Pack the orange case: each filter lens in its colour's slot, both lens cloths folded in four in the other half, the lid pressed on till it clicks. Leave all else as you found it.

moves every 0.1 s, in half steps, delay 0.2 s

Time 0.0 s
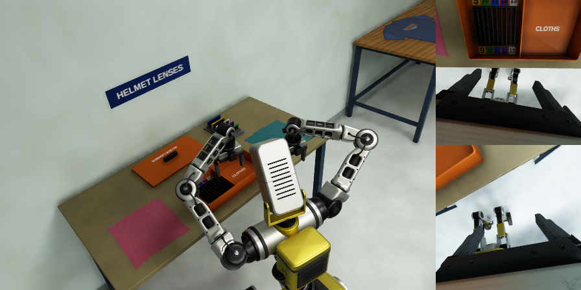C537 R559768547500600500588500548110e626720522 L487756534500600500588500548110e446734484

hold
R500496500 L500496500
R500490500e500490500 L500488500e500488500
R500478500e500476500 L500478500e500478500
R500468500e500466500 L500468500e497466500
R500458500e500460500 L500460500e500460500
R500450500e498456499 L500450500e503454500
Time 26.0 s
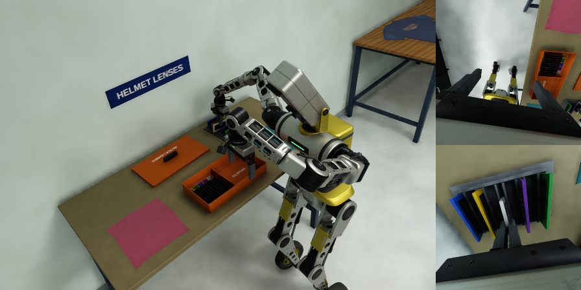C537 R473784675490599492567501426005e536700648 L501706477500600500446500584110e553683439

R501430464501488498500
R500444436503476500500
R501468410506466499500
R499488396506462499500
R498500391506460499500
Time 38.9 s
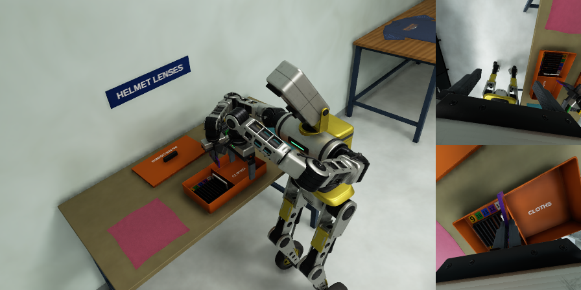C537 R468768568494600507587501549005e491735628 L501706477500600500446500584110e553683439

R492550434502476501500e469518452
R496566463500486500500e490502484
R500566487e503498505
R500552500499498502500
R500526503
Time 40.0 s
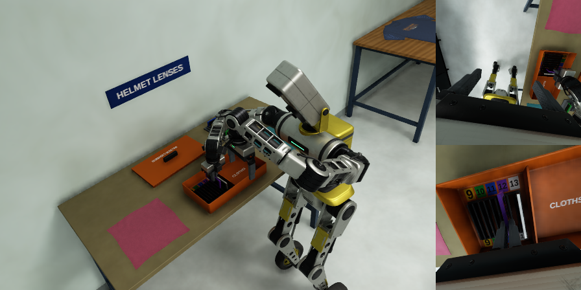C537 R466785552492599508575500566005e484741618 L501706477500600500446500584110e553683439

R512500489
hold
hold
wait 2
R500502500
R499506502
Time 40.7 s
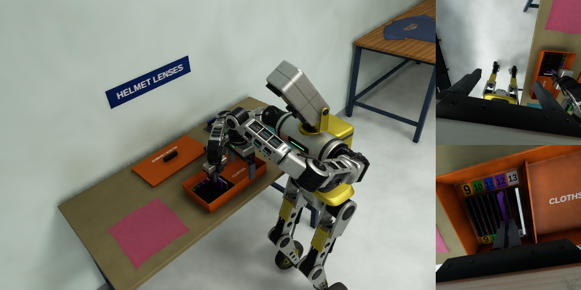C537 R468785550493600507575501567005e484743616 L501706477500600500446500584110e553683439

R499510502
R500512500
R500512500
R500512500
R500512500
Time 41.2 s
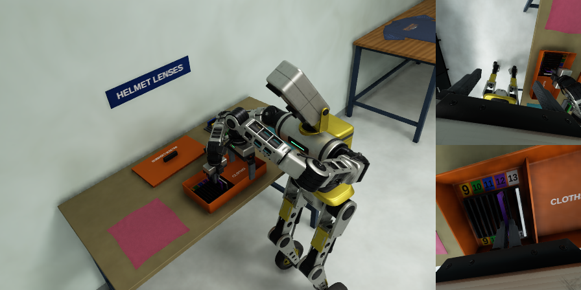C537 R468787550493599507575500566005e484743616 L501706477500600500446500584110e553683439

R500512500
R500512500
R500510500
R501508498
R505506494
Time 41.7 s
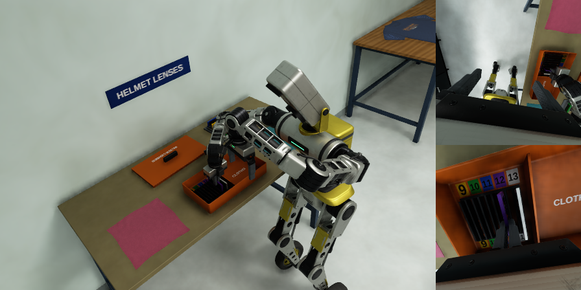C537 R468791550493599507575500566005e485744617 L501706477500600500446500584110e553683439

R504506495498500496500
R501508498493500492500
R500510500489500491500
R500508500491500492500
R499508502492500494500
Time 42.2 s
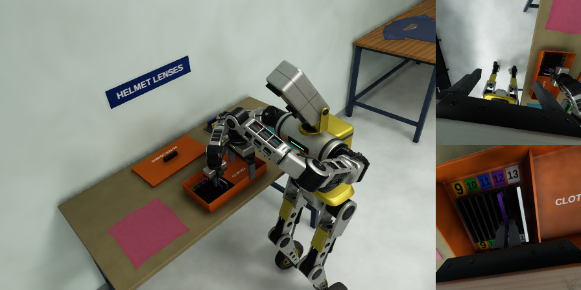C537 R468793550497600503575500566005e486744618 L501706477500600500446500584110e553683439

R499506502495500496500
hold
hold
R500498500500500500517
hold
hold
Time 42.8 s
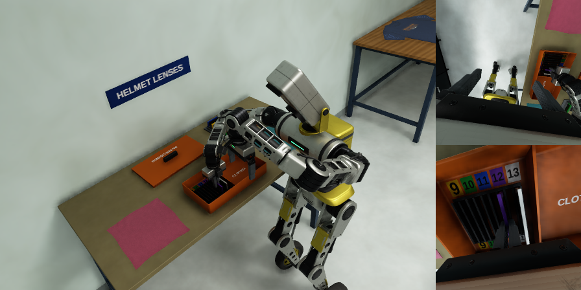C537 R468794550500600500575500566005e487743620 L501706477500600500446500584110e553683439

hold
hold
R498482499
R498456499
R498432506500502500500
R497422516500504500500
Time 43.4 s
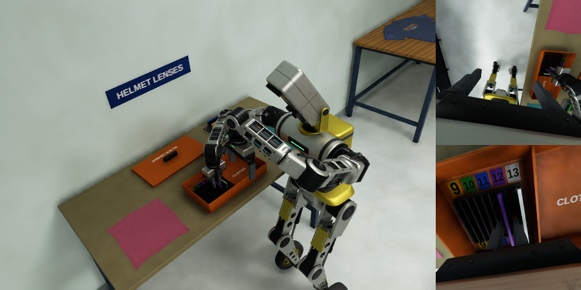C537 R467791550500600500575500566022e486742620 L501706477500600500446500584110e553683439

R497426539500512500500
R497440564500522500500
R496464587500528500500
R497488603500532500500
R497500608500534500500
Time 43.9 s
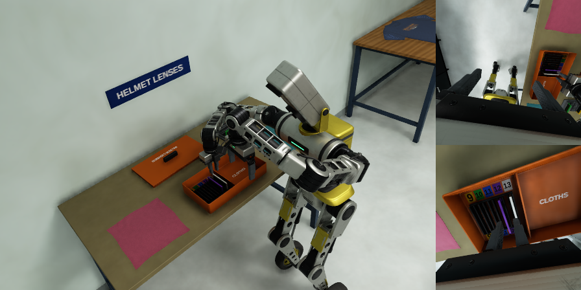C537 R467773561499600499582501557022e492728631 L501706477500600500446500584110e553683439

R497500608502534501500
R496498610502534501500e587394529
R493500613499534502500
R491500613499534502500
R492500612502536501500
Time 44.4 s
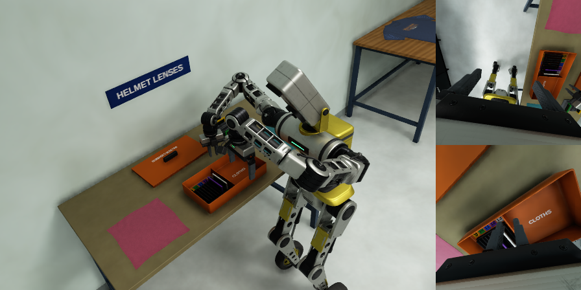C537 R466773590498600500596501528022e515697642 L501706477500600500446500584110e553683439

R494500609502536501500
R496498607502534501500
R497498606502534501500
R497498608502534501500
R497500608502534501500
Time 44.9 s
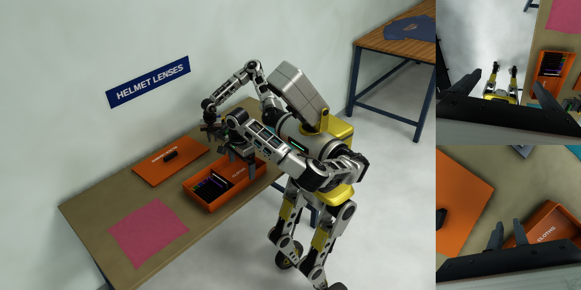C537 R464772620497600501600503496022e529688643 L501706477500600500446500584110e553683439

R497502608502534501500
R496502607502534501500
R493502607500534503500e500520510
R492502609500534500500
R490500611500534500500
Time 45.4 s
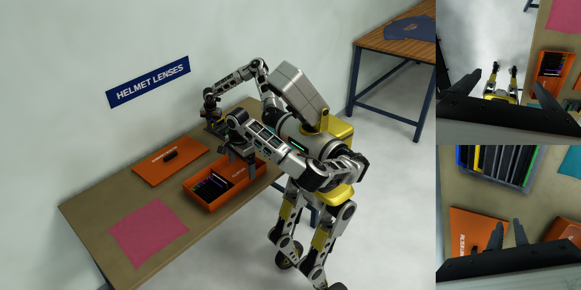C537 R464772649496600502593504464022e532690644 L501706477500600500446500584110e553683439

R493500610502534501500
R493502610503534503500
R495512604502532501500
R494526593502528501500
R494542567502520501500
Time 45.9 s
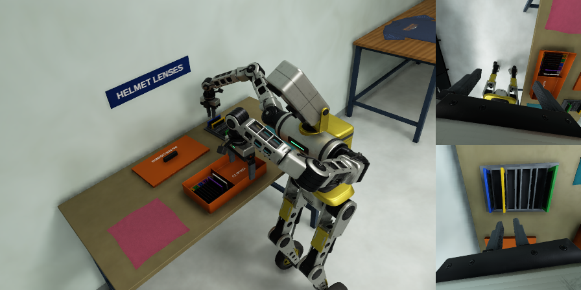C537 R462773679496600503577505436022e524698646 L501706477500600500446500584110e553683439

R495552535502512501500
R497540513
R499518504
hold
hold
